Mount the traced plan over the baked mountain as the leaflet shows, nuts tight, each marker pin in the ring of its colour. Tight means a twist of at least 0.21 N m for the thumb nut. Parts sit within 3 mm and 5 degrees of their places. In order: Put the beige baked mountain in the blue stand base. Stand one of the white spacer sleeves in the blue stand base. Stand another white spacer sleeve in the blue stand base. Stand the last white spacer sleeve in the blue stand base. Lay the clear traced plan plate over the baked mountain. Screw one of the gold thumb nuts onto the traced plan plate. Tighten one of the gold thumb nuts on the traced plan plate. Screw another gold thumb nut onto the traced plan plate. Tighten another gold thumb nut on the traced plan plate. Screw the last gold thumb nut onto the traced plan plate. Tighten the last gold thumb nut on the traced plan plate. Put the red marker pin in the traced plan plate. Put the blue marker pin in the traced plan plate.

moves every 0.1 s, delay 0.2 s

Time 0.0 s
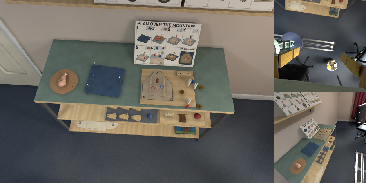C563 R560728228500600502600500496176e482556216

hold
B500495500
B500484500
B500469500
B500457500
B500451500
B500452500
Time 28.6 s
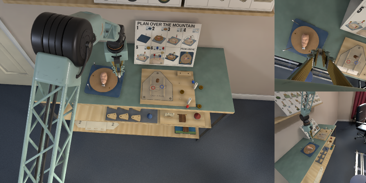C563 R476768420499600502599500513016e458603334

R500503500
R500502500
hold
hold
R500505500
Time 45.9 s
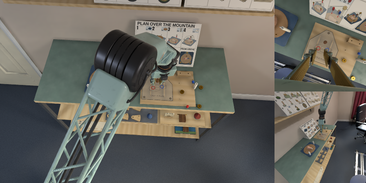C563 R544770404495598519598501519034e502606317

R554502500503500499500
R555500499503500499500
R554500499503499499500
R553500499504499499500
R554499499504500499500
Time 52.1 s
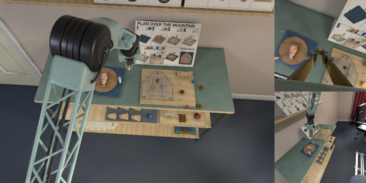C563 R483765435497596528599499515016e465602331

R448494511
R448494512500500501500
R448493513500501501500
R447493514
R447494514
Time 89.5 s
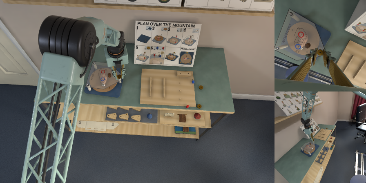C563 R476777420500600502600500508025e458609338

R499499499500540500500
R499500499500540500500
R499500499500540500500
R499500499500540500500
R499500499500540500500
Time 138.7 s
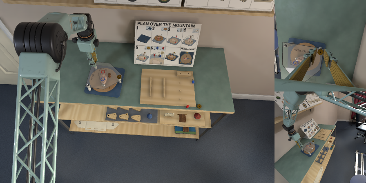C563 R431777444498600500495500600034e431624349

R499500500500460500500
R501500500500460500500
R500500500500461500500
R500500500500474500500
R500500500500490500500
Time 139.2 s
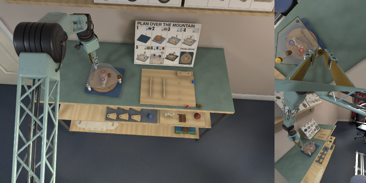C563 R431777442499600498426500568034e431624350

hold
hold
R500500500500501500485
hold
hold
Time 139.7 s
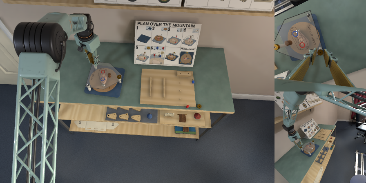C563 R432777442499600498416500555034e431624350

hold
R500500500500501500500
R500500500500514500500
R500500500500530500493
R500500500500539500504
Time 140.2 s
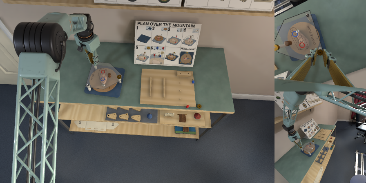C563 R432777442499600498418500558025e431624350

R501500500500540500500
R501500500500540500500
R501500500500540500500
R501500500500541500500
R501500500500540500500
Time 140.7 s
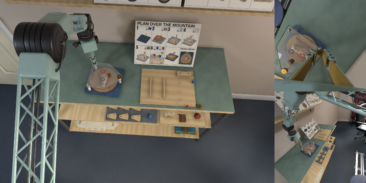C563 R430777444498600499479500598025e431624350

R501500500500540500500
R501499500499540500500
R501500500499540500500
R501500500500540500500
R501500500500541500500
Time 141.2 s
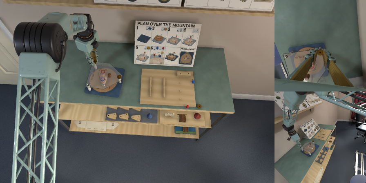C563 R431777446498600501560501580025e431624350

R501500500500540500500
R501500500499540499500
R501500500499540499500
R500499500500540500500
R500499499501540500500
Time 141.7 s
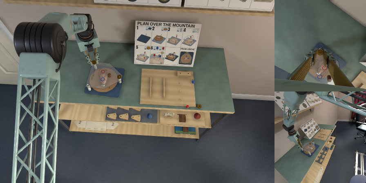C563 R433777448500600501599500514025e431625350

R500499499500540500500
R501499499499540500500
R501499499499541500500
R500499499499541500500
R500499499499540500500
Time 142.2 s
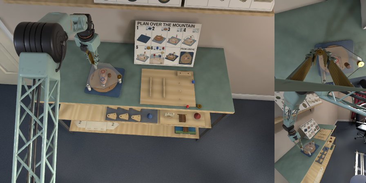C563 R435777447501600502585500447025e431624350

R500499499500540500500
R500499499500540500500
R500499499499540500500
R500499499499540500500
R500499499500540500500
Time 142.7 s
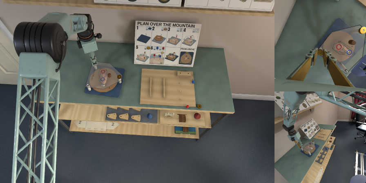C563 R436777445502600501523500403025e431624350

R500499499500540500500
R500499499499540500500
R500499499499540500500
R500499499500541500500
R499499500500541500500
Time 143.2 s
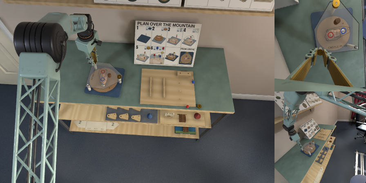C563 R436777443501600499448500415025e431624350

R499499500499540500500
R499500500499540500500
R500500500500529500500
R500500500501513500500
hold
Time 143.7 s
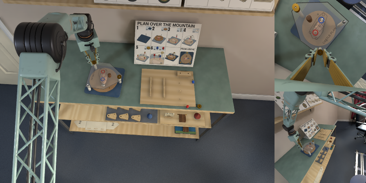C563 R434777442500600497403500474025e431624350

hold
R500500500500499500514
R500500500500499500509
hold
hold
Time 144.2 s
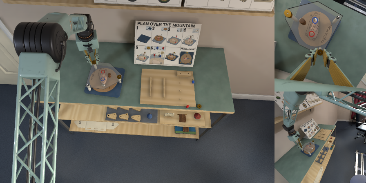C563 R434777441500600498402500479028e431624350

hold
hold
R500500500500496500500
R500500500500481500500
R500500500500467500500
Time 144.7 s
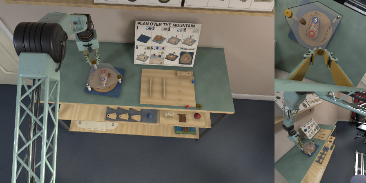C563 R434777441500600498402500479034e431624350

R500500500500461500500
R500500500500459500500
R500500500500459500500
R500500500500460500500
R500500500500460500500
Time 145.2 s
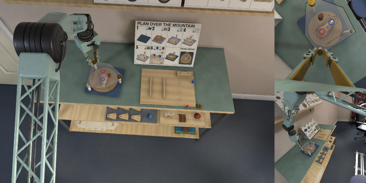C563 R436777442502600499436500423034e431624350

R500500500500460500500
R500500500500460500500
R500499500500460500500
R500499500500460501500
R500500500500460500500
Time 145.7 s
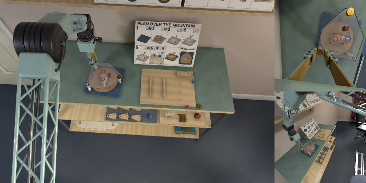C563 R436777445502600500508500400034e431624350

R500500500500460500500
R499500500500460500500
R501500500500460500500
R500500500500459500500
R500500500500459500500
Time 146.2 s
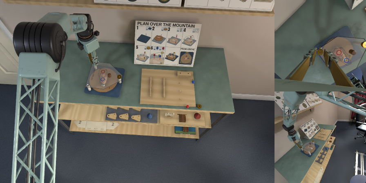C563 R435777447501600502576500435034e431624350

R500500500500460500500
R500500500500460500500
R500500500500460500500
R500500500500460500500
R500500500500460500500
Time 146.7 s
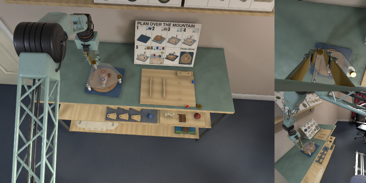C563 R433777447500600502600500508034e431624350

R500500500500460500500
R500500500500460500500
R500500500500460500500
R500500499500460500500
R500500499500460500500
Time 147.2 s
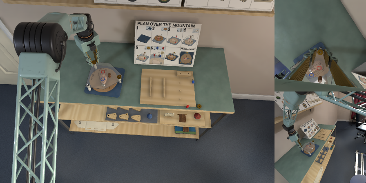C563 R431777446498600501559500580034e431624350

R500500500500460500500
R501500500500460500500
R501500500500460501500
R500500500500460501500
R500500500500460500500
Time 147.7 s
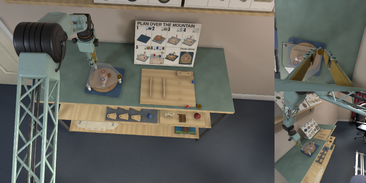C563 R431777444498600499493500600034e431624350

R500500500500460500500
R500500501500460500500
R500500501500461500500
R499499500500475500500
hold
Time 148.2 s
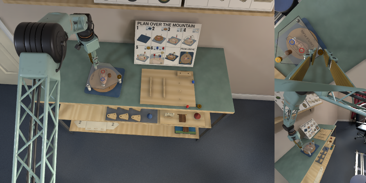C563 R432777442499600498425500567034e431624350

hold
R500500500500500500485
hold
hold
hold
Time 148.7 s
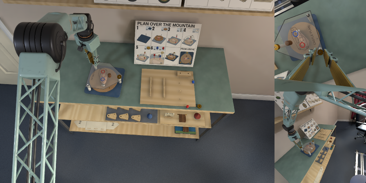C563 R432777442499600498416501554031e431624350

R501500500500503500500
R501500500500516500493
R501500500500532500500
R501500500500539500500
R501501500500541500504
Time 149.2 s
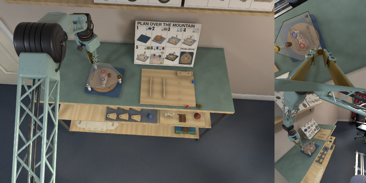C563 R431777442499600498427500568025e431624350

R501501500500541500500
R501501500500541500500
R501501500500541499500
R501501499500541499500
R501501499500541500500
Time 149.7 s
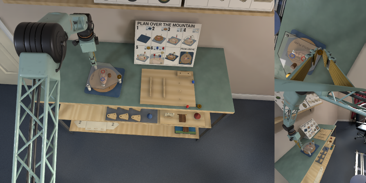C563 R430777444497600499496500600025e431624350

R501501499500541500500
R501501499499541500500
R501501500499540500500
R501501499499540500500
R501501499500541499500
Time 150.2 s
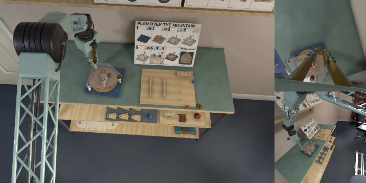C563 R431777447498600501573501569025e431624350

R501501499499541499500
R501501499499541500500
R501501499500541500500
R500500499500541500500
R500500499499541500500
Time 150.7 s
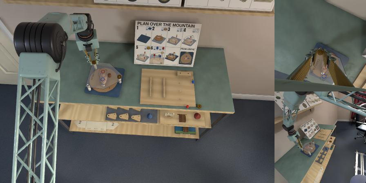C563 R433777448499600502600500505025e431624350

R500500499499541500500
R500500499500540500500
R501500499500540500500
R501501499499541500500
R500500499499541500500
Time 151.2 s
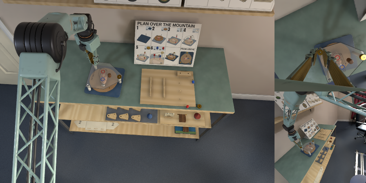C563 R435777447501600501575500434025e431624350

R500500500500540500500
R500500500500540500500
R500500500500540500500
R500500500500540500500
R500500500499540500500
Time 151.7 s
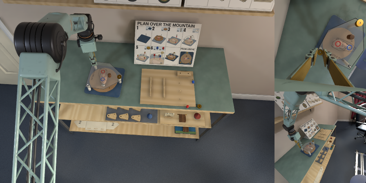C563 R436777445501600500506500400025e431624350

R500500500499540500500
R500500500500541500500
R500500500500541500500
R500500500500540500500
R500500501500540500500
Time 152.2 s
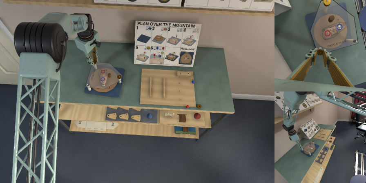C563 R436777442501600499434500425025e431624350

R500500500499540500500
R500500500500528500500
R500500500500511500500
hold
hold
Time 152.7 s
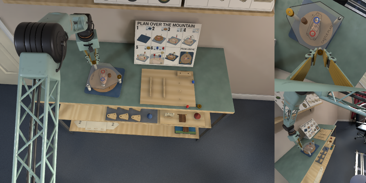C563 R434777441500600498402499480025e431624350

R501500500500500500514
R501500500500500500509
hold
hold
R499500500500494500500
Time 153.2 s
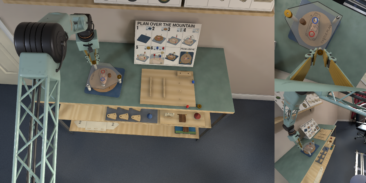C563 R434777441500600498402499480038e431624350

R499500500500479500500
R500500500500465500500
R500500500500460500500
R500501500500460500500
R500500500500460500500
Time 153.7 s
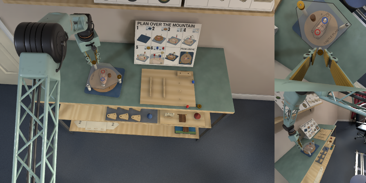C563 R435777442501600498426499433034e431624350

R500500500500459500500
R500500500500460500500
R500500500500460500500
R500500499500460501500
R500500499500460501500
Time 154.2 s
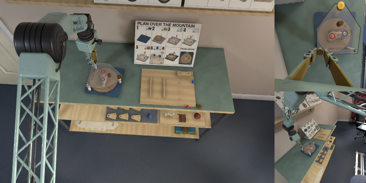C563 R436777444502600499487499401034e431624350

R500500500500460500500
R500500500500460500500
R500500500500460500500
R500500500500460500500
R500500501500460500500
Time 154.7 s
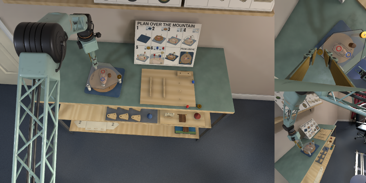C563 R436777446501600501560500420034e431624350

R500500501500460500500
R500500500500460501500
R500500500500460501500
R500500500500460500500
R499501500500460500500
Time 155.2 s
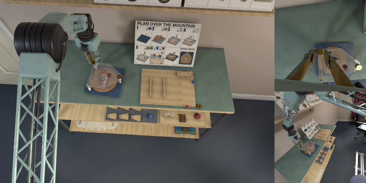C563 R434777447500600501599501486034e431624350

R500500500500460500500
R501499500501460500500
R500500500501459500500
R500500499500459500500
R500500500500460500500
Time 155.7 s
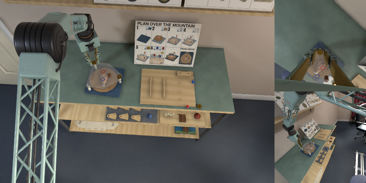C563 R431777446499600501575500566034e431624350

R500500500500460500500
R500500500500460500500
R499500500500460500500
R500499500500460500500
R500499500500460500500
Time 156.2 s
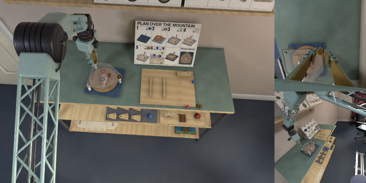C563 R430777445498600500515500599034e431624350

R501500500500460500500
R500500500500460500500
R500500500500460501500
R500500500500460501500
R500500500500463500500
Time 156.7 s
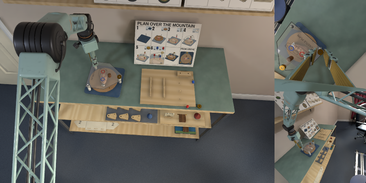C563 R431777442498600498435500576034e431624350

R500500500500477500500
R500500500500492500500
hold
hold
R500500500500501500485
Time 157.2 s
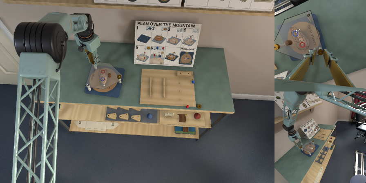C563 R432777442499600498416500554034e431624350

hold
hold
hold
hold
hold
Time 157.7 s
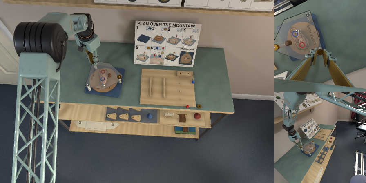C563 R432777442498600498416500555025e431624350

R500500499500503500493
R500500499500517500500
R500500499499532499504
R501500499499540499500
R501500499500541500500
R501500499500541500500
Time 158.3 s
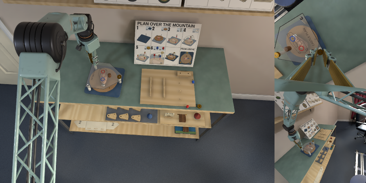C563 R431777443498600499439500579025e431624350

R501500499499541500500
R501500499499541500500
R501500499499540500500
R501500499499540500500
R501500499499541500500
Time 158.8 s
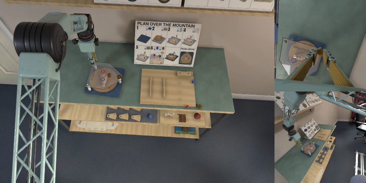C563 R430777445497600500513500599025e431624350

R501500499499541500500
R501500499499541500500
R501500499499541499500
R501500499499541499500
R501500499499541500500
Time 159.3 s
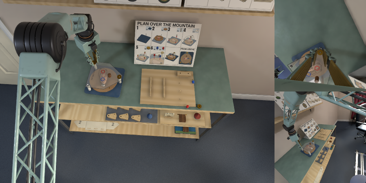C563 R432777447498600502583500555025e431624350

R501500499500540500500
R501500499500540500500
R501500499500541500500
R501500499499541500500
R501501499499541500500
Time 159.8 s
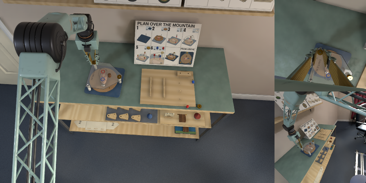C563 R434777447500600502599500488025e431624350

R501501499499541500500
R500500499500541500500
R500500499500541500500
R500500499499541500500
R501500499499540500500
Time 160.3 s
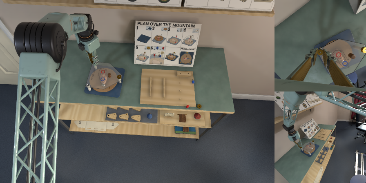C563 R436777446501600501562500422025e431624350

R501500499499540500500
R501500499500541499500
R501500499500541499500
R500500499499541500500
R500500500499541501500
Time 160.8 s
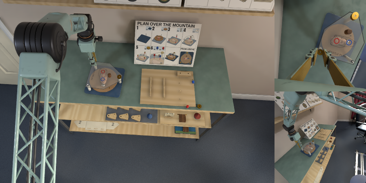C563 R436777444502600500489500401025e431624350

R500500500500540500500
R500500500500540500500
R500500500500540500500
R500500500500540500500
R500499500500540500500
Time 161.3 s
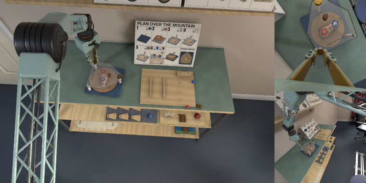C563 R435777442501600498422500437025e431624350

R500499500500527500500
hold
hold
hold
hold
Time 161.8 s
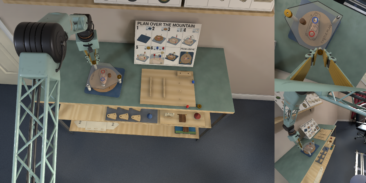C563 R434777442500600498402500479025e431624350

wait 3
R500498500500500500515
R500498500500500500509
hold
hold
R500500500499494500500
R500501499500478500500
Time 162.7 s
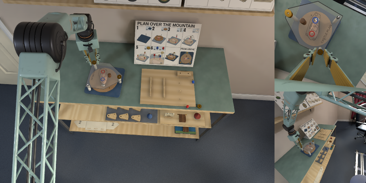C563 R434777442500600498402500479034e431624349

R500501499500464500500
R501500499500460500500
R500501500500460500500
R500500500500460500500
R500499500500460500500
